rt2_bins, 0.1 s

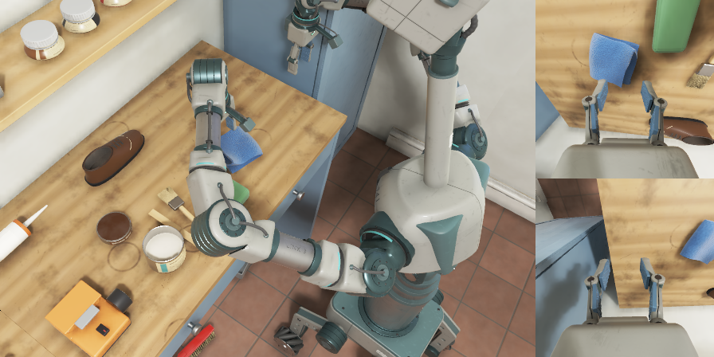R 536 -118 156, 0 0 -100, -5 100 0, 50. L 550 172 115, 0 -15 -99, 2 99 -15, 55. Camera 23 733 1052, 32 -47 -82, -78 -62 5

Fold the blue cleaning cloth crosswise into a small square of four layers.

0 128 128 128 128 128 128 123 132 129 125 115 128 126 141
